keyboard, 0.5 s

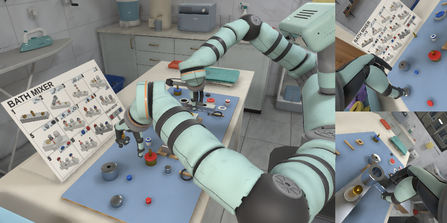R 94 446 816, 0 100 0, 39 0 92, 22, tips 13 22 105, 18 57 105, 4 57 105. L -110 407 519, 0 100 0, 82 0 -58, 37, tips 13 -5 105, 12 -73 105, 5 -37 62. Base. Camera 587, -1 50 87, 100 3 0

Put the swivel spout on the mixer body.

R> a7 f3 s22 x15
